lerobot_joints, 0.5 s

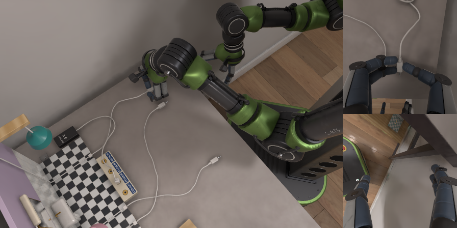R joints -23 -15 118 19 -110 30, 374 -61 737, 43 18 -88, 90 -14 41, 126, tips 0 -75 146, 12 74 147, -12 74 147. L joints -17 5 112 7 -78 147, 543 96 832, 16 20 -97, 70 -71 -3, 8, tips 0 13 129, 12 -12 131, -12 -12 131. Torso joints 554. Camera 379 499 1684, 9 -37 -92, -98 -20 -2
{"right_j1.pos": -23.1, "right_j2.pos": -14.9, "right_j3.pos": 117.8, "right_j4.pos": 18.9, "right_j5.pos": -110.1, "right_j6.pos": 29.9, "right_grip.pos": 100, "right_thumb_x.pos": 0.0, "right_thumb_y.pos": -74.8, "right_thumb_z.pos": 145.6, "right_index_x.pos": 11.5, "right_index_y.pos": 73.6, "right_index_z.pos": 146.7, "right_middle_x.pos": -11.5, "right_middle_y.pos": 73.6, "right_middle_z.pos": 146.7, "left_j1.pos": -17.5, "left_j2.pos": 5.5, "left_j3.pos": 111.9, "left_j4.pos": 7.0, "left_j5.pos": -77.5, "left_j6.pos": 147.4, "left_grip.pos": 7, "left_thumb_x.pos": 0.0, "left_thumb_y.pos": 13.4, "left_thumb_z.pos": 129.3, "left_index_x.pos": 11.5, "left_index_y.pos": -12.4, "left_index_z.pos": 130.9, "left_middle_x.pos": -11.5, "left_middle_y.pos": -11.7, "left_middle_z.pos": 130.9, "t1.pos": 554.3}

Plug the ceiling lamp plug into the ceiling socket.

{"right_j1.pos": -23.1, "right_j2.pos": -14.8, "right_j3.pos": 117.8, "right_j4.pos": 18.9, "right_j5.pos": -110.1, "right_j6.pos": 29.9, "right_grip.pos": 100, "right_thumb_x.pos": 0.0, "right_thumb_y.pos": -74.8, "right_thumb_z.pos": 145.6, "right_index_x.pos": 11.5, "right_index_y.pos": 73.6, "right_index_z.pos": 146.8, "right_middle_x.pos": -11.5, "right_middle_y.pos": 73.6, "right_middle_z.pos": 146.8, "left_j1.pos": -15.6, "left_j2.pos": -2.5, "left_j3.pos": 121.5, "left_j4.pos": 0.3, "left_j5.pos": -72.5, "left_j6.pos": 136.8, "left_grip.pos": 3, "left_thumb_x.pos": 0.0, "left_thumb_y.pos": 11.2, "left_thumb_z.pos": 128.6, "left_index_x.pos": 11.5, "left_index_y.pos": -10.3, "left_index_z.pos": 130.0, "left_middle_x.pos": -11.5, "left_middle_y.pos": -9.8, "left_middle_z.pos": 129.7, "t1.pos": 554.3}
